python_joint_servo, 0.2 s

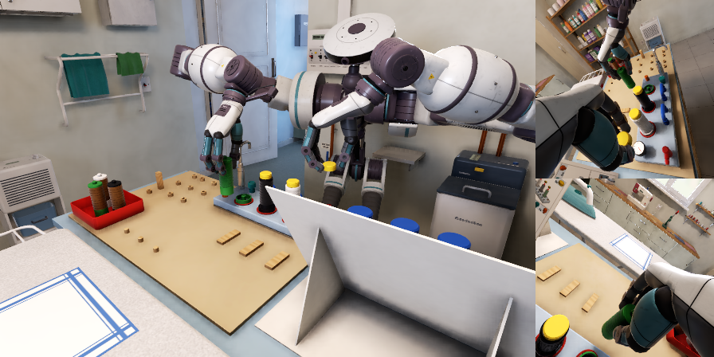R joints -17 123 66 120 74 -76 77, 718 -237 173, 1 -1 -100, 98 -21 1, 28, tips 22 33 153, 30 82 154, 5 81 154. L joints 132 42 -75 100 110 -73 -18, 717 43 214, 0 0 -100, -20 98 0, 23, tips 21 -37 153, 30 -79 154, 5 -81 154. Torso joints 280. Base. Camera 1444 192 479, -85 -36 -38, -38 92 -2
right.servo_j([-0.305, 2.154, 1.149, 2.100, 1.286, -1.328, 1.340])
right.gripper.move(0.028)
right.move_thumb(0.022, 0.033, 0.153)
right.move_index(0.030, 0.082, 0.154)
right.move_middle(0.005, 0.081, 0.154)
left.servo_j([2.302, 0.733, -1.303, 1.747, 1.912, -1.270, -0.315])
left.gripper.move(0.023)
left.move_thumb(0.021, -0.037, 0.153)
left.move_index(0.030, -0.079, 0.154)
left.move_middle(0.005, -0.081, 0.154)
torso.move(0.280)
base.move(0.000, 0.000, 0.000)

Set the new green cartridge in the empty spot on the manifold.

right.servo_j([-0.294, 2.140, 1.166, 2.152, 1.299, -1.361, 1.368])
right.gripper.move(0.013)
right.move_thumb(0.025, 0.058, 0.146)
right.move_index(0.029, 0.065, 0.150)
right.move_middle(0.006, 0.073, 0.151)
left.servo_j([2.305, 0.732, -1.302, 1.747, 1.912, -1.272, -0.314])
left.gripper.move(0.008)
left.move_thumb(0.021, -0.048, 0.151)
left.move_index(0.029, -0.073, 0.152)
left.move_middle(0.006, -0.076, 0.152)
torso.move(0.279)
